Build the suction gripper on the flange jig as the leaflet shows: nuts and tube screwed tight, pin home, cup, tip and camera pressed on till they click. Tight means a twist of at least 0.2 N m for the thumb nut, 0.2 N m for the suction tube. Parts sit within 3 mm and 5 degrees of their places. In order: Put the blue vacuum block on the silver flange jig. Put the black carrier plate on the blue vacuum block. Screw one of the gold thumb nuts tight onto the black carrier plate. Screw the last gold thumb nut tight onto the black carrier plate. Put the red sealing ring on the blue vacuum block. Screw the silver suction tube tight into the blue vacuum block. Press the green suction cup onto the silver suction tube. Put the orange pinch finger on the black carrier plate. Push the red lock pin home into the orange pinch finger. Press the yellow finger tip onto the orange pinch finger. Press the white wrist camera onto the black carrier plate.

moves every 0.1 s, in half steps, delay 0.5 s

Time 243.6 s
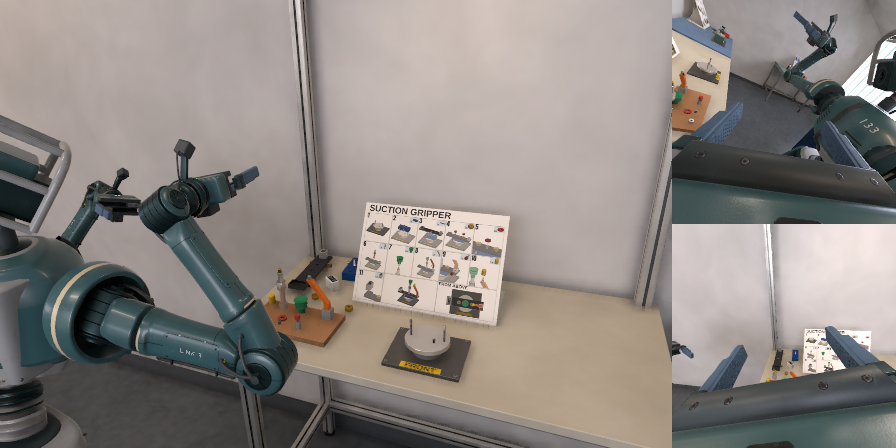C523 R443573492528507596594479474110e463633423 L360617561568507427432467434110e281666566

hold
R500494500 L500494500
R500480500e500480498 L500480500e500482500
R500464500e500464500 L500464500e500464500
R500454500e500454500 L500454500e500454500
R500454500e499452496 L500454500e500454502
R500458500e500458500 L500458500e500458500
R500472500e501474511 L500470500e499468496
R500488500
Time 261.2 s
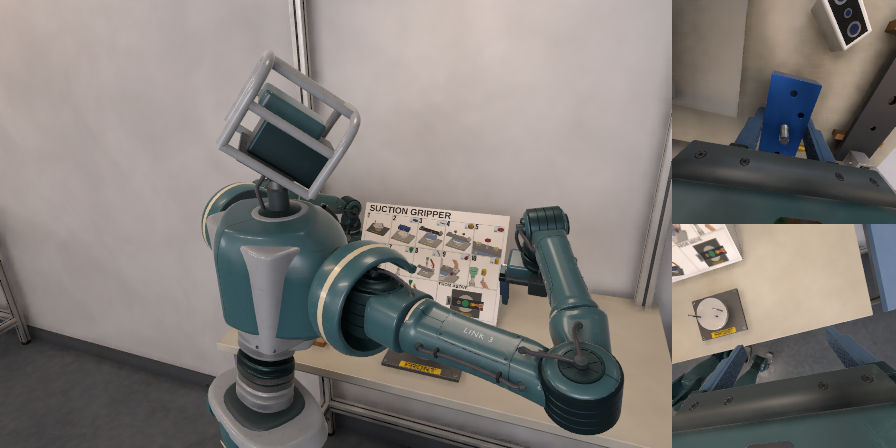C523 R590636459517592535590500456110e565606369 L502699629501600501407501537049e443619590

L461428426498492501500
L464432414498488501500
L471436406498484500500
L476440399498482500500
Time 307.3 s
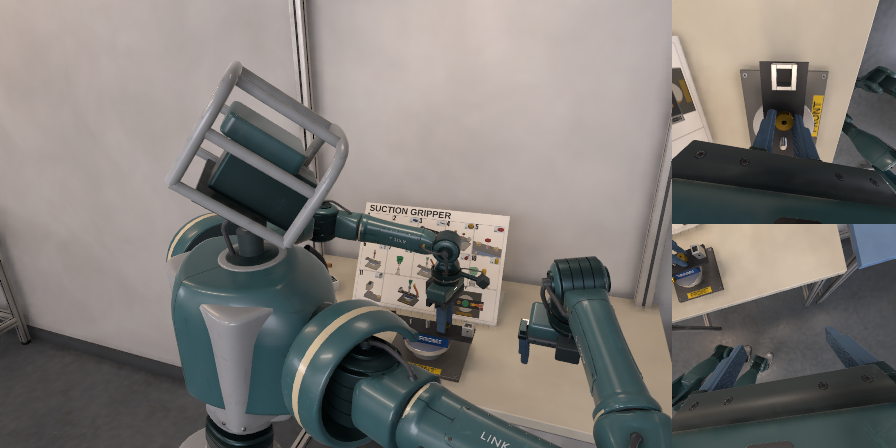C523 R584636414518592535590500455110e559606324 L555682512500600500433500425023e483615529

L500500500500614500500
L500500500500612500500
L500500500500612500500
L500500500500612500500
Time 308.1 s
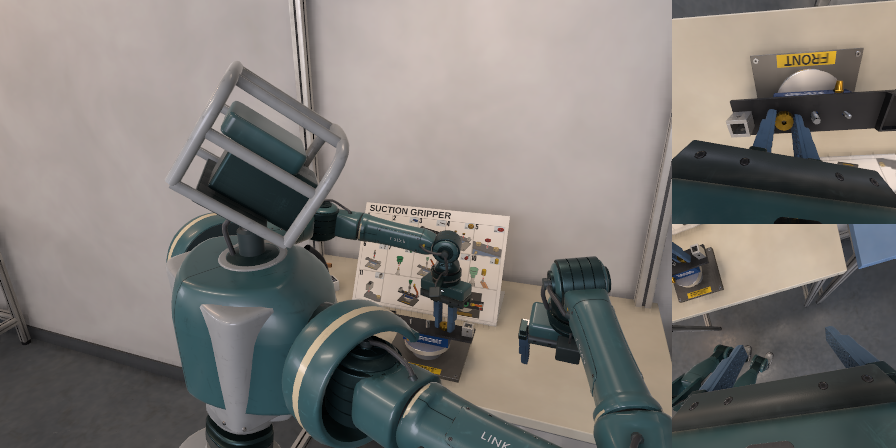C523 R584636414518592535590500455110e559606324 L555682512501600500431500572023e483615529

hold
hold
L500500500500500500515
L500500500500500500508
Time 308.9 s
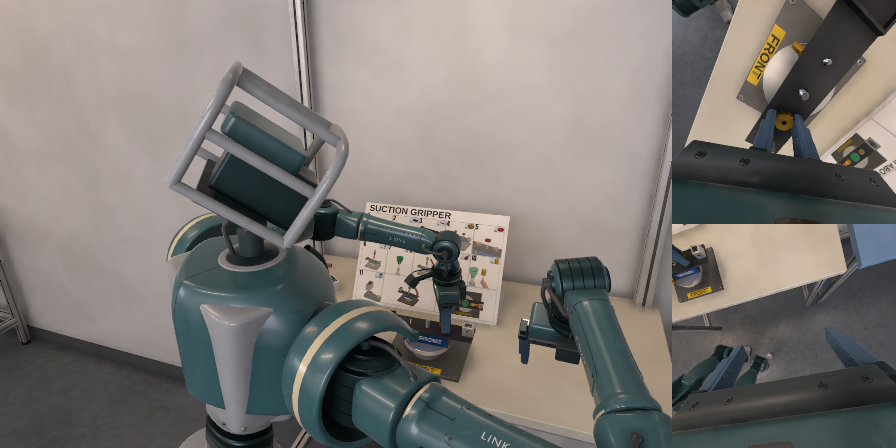C523 R584636414518592535590500455110e559606324 L555682511501600500505500600023e483615529

L500500500500412500500e500496500
L500500500500392500500
L500500500500388500500
L500500500500388500500
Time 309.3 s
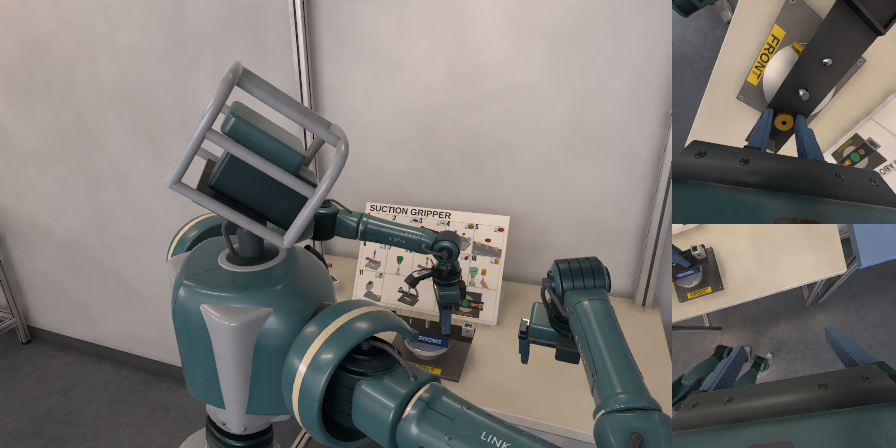C523 R584636414518592535590500455110e559606324 L555682511501600500504500600031e483615529

L500500500500388500500
L500500500500388500500
L500500500500388500500
L500500500500388500500
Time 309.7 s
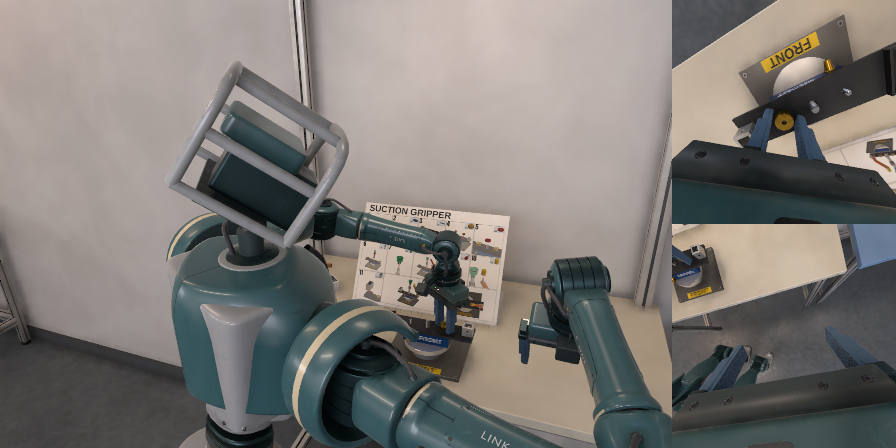C523 R584636414518592535590500455110e559606324 L556682511501600500445500584031e483614529

L500500500500388500500
L500500500500388500500e500498500
L500500500500388498500
L500500500500388498500
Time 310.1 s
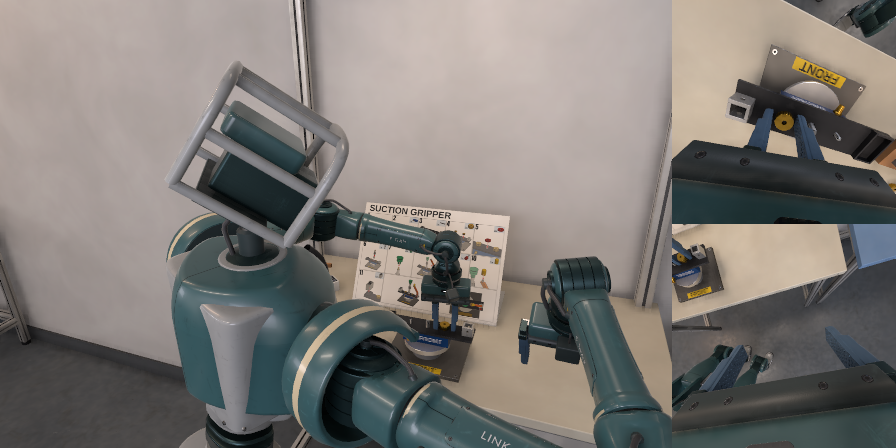C523 R584636414518592535590500455110e559606324 L555682512500600500401500516031e483615529

L500500500500388500500
L500500500500388500500
L500500500500388500500
L498500500500388500500
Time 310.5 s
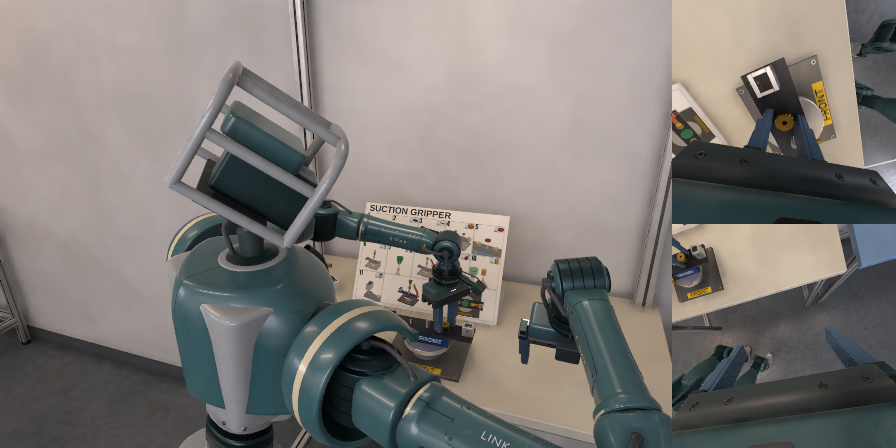C523 R584636414518592535590500455110e559606324 L556682512500600500421500439031e484615529

L500500500500388500500e500498500
L500500500500388500500
L500500500500388500500
L500502500500388500500
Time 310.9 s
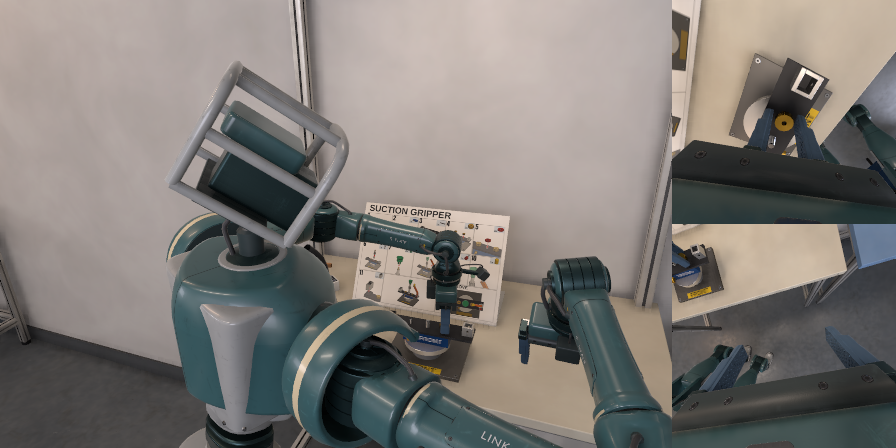C523 R584636414518592535590500455110e559606324 L556682511501600500491500400031e483615529

L500500500500388500500
L500500500500388500500
L500500500500388500500
L500500500500388500500
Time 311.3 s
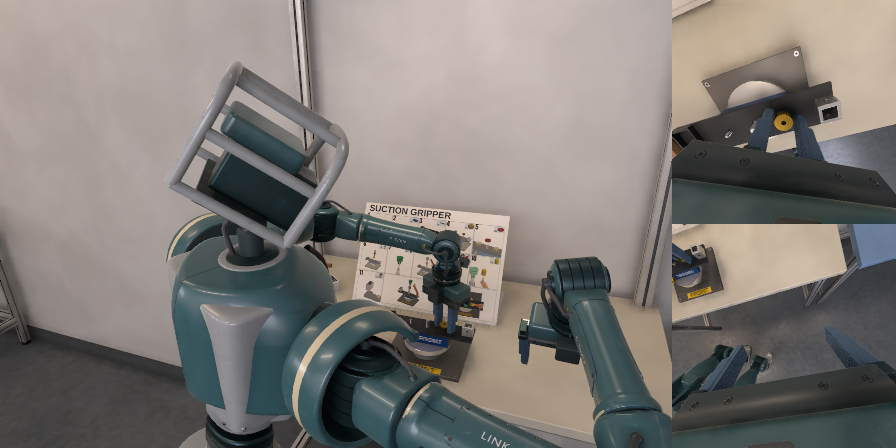C523 R584636414518592535590500455110e559606324 L556682512500600500567500426031e483616529

L500500500500388500500
L500500500500388500500
L500500500500394500500e498496501
L500500500500432500500
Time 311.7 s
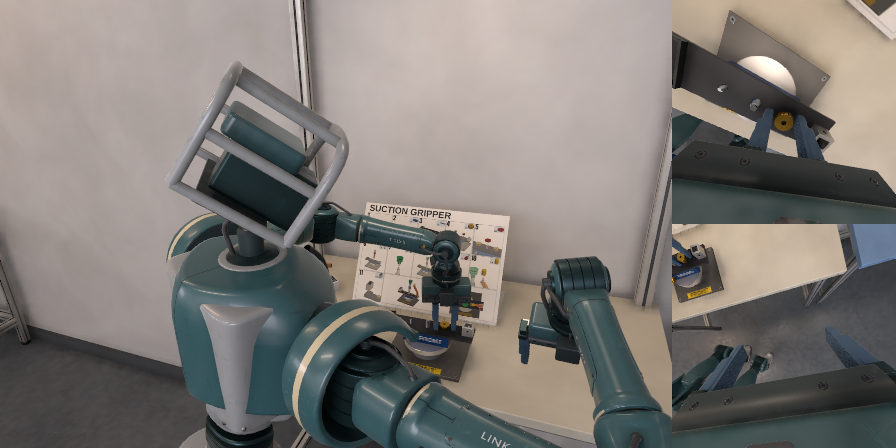C523 R584636414518592535590500455110e559606324 L555682512501600500600499498031e483617529

hold
hold
L500500500500500500469
hold
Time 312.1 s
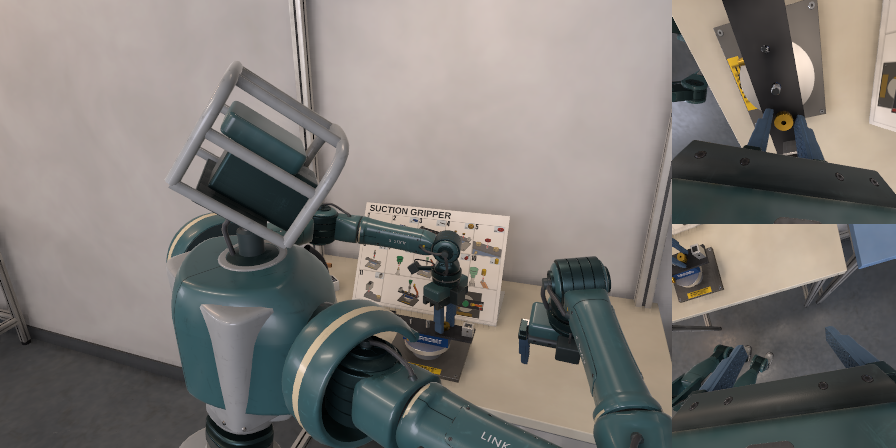C523 R584636414518592535590500455110e559606324 L555682512501600500570500572031e483618529

hold
hold
L500500500500508500500
L500500500500546500500
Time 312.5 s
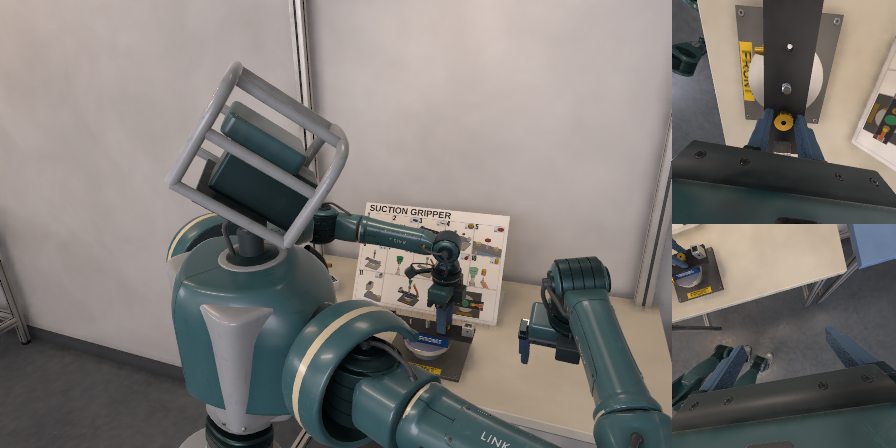C523 R584636414518592535590500455110e559606324 L555682512501600500554500584031e483617529

L500500500500588500500
L500500500500608500500
L500500500500610500500
L500500500500612500500
